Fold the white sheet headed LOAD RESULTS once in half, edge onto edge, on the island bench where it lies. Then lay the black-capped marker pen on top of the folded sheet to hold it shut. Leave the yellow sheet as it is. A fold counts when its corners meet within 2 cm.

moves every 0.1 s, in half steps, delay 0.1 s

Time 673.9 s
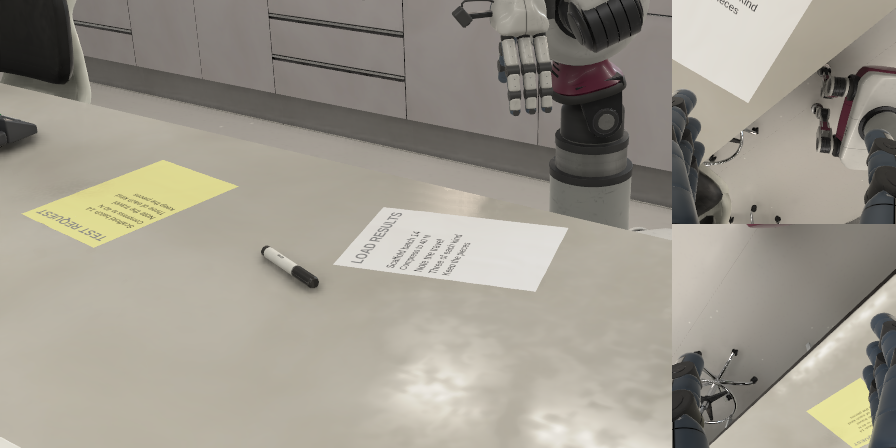C525 R508609749500600500512500401126t500425645i523574647m500574647r477574647e533555824 L559629646500600500488500599126t500576645i523426647m500426647r477426647e569543719

hold
Li500498499r500498499
Li500490495r500490495
Li500486493r500486493
Li500480489r500480489
Li500484491r500484491
Li500487491r500487491
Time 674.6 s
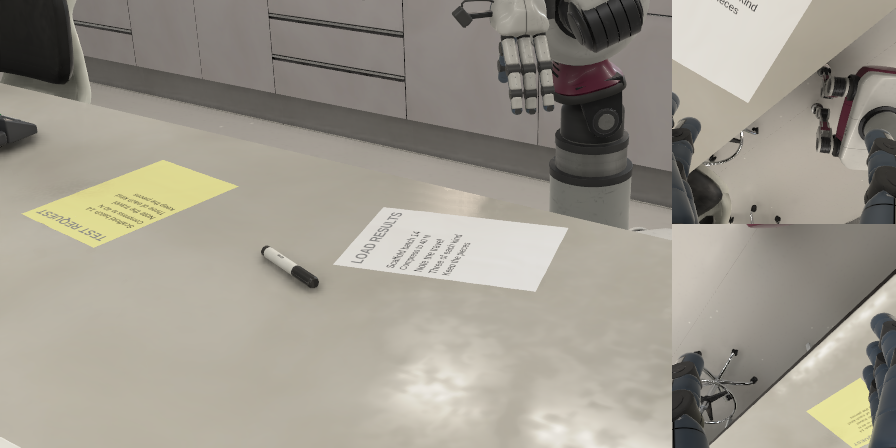C525 R508609749500600500512500401126t500425645i523574647m500574647r477574647e533555824 L559629646500600500488500599126t500576645i523413640m500426647r477413640e569543719

Li500491492r500491492
hold
Lt500499500m500501500
L490510490500488500500t500491500m500509500e472512493
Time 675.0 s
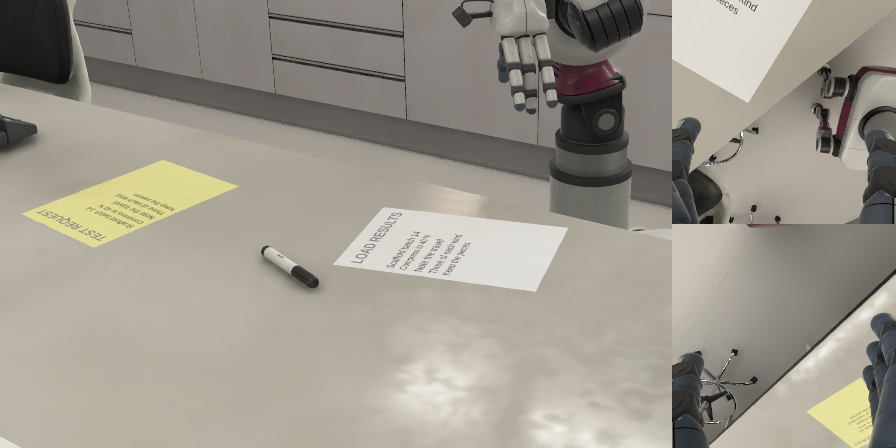C525 R508609749500600500512500401126t500425645i523574647m500574647r477574647e533555824 L559629646500600500488500599126t500576645i523399630m500426647r477399630e569543719

L472526472500470500500t500488500m500512500e434530478
L460538458500456500500t500489500m500511500e423540462
L455542451500448500500t500491499m500511499
L455542451498446499500t500492500m500511500
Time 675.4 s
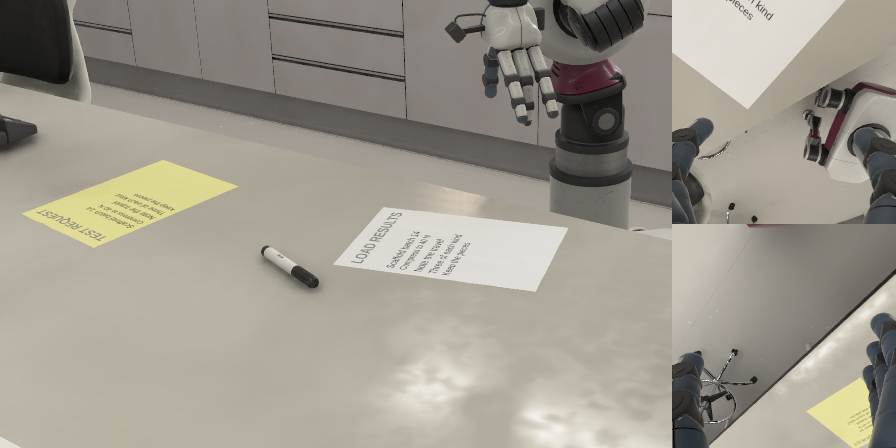C525 R508609749500600500512500401126t500425645i523574647m500574647r477574647e533555824 L554634641500600500469500595111t500565645i523398629m500437647r477398629e558548715

L455542451497448501500t500493500m500511500
L452544451497448501500t500494500m500505500
L452544451499446502500t500493500m500504500
L454544452499448502500m500501500e463542453
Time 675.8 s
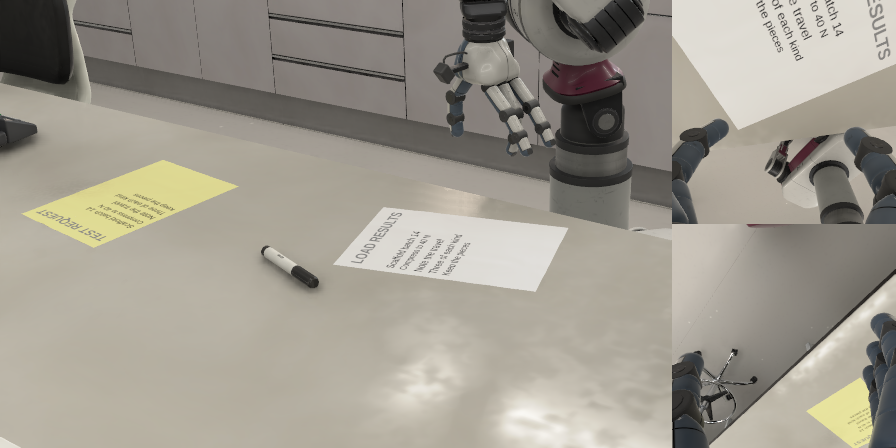C525 R508609749500600500512500401126t500425645i523574647m500574647r477574647e533555824 L542644629501600500431501572090t500557646i523398629m500449647r477398629e543560702

L457540454499450502500t500498500i500500501m500511500r500500501
L463536460497456501500m500501500
L468528468497466501500t500497500
L480518479499478502500m500496500
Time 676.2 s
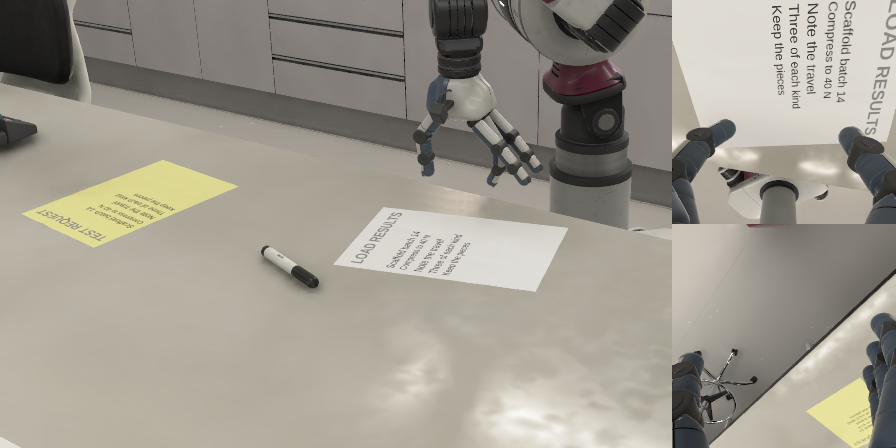C525 R508609749500600500512500401126t500425645i523574647m500574647r477574647e533555824 L534653619501600500410501544083t500554646i523397629m500454647r477397629e536569694

hold
hold
hold
L499504502
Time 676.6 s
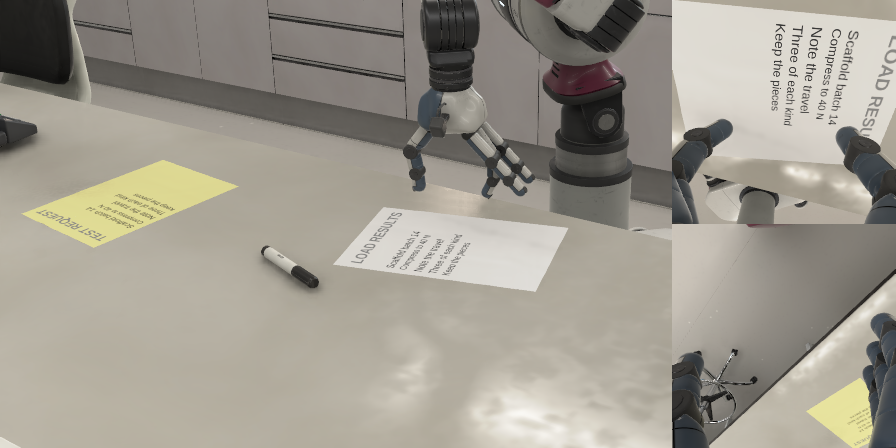C525 R508609749500600500512500401126t500425645i523574647m500574647r477574647e533555824 L532654618501600500408501538083t500551645i523398630m500451647r477398630e536570693

L499526506i500500499r500500499
L499550509
L498564511i500499499r500499499
L498564511500498500500i500496496r500496496
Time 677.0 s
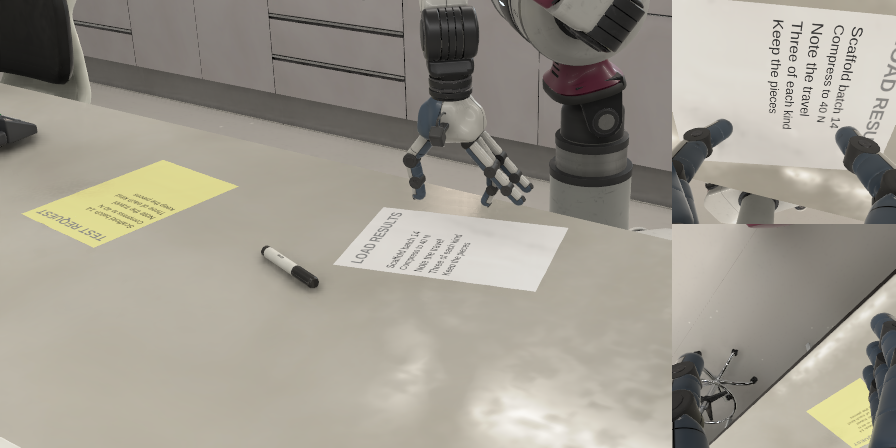C525 R508609749500600500512500401126t500425645i523574647m500574647r477574647e533555824 L532661619500600500408500538082t500551645i523400632m500451647r477400632e534572692

L500556507i500496496r500496496e482524494
L501544503
L499534502i500498498r500498498
L500522500
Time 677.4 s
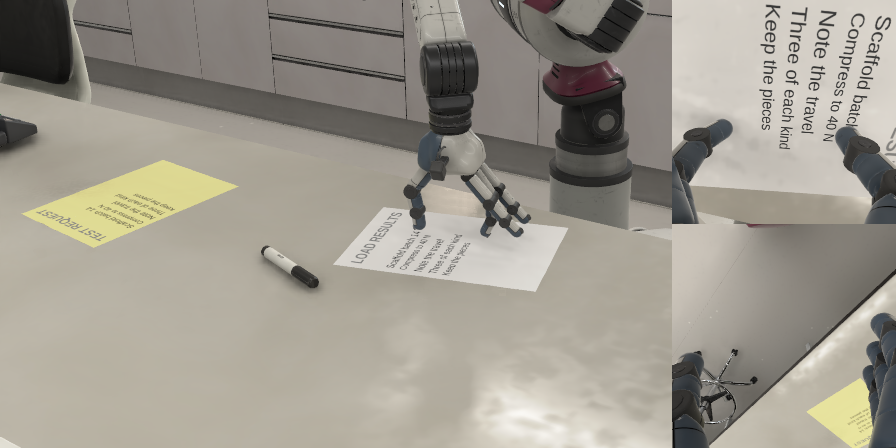C525 R508609749500600500512500401126t500425645i523574647m500574647r477574647e533556824 L532672620501600500407501538082t500551645i523400632m500451647r477400632e532576690

L502510501
hold
hold
L500502500
